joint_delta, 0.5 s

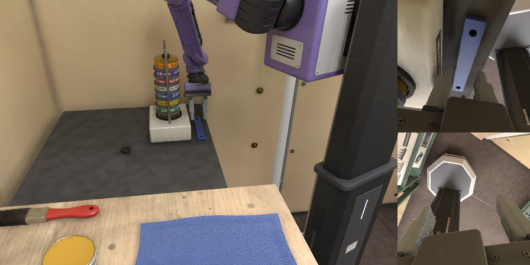R joints 155 31 56 136 -23 -74 77, 290 -80 1126, 0 0 -100, 34 -94 0, 94. L joints 112 18 19 105 -40 -51 36, 374 235 828, -32 13 -94, -37 -93 0, 36. Torso joints 825. Base. Camera -528 729 1339, 76 -42 -49, -48 -88 -1

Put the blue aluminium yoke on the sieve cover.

L447482498459488527493500 B500500500
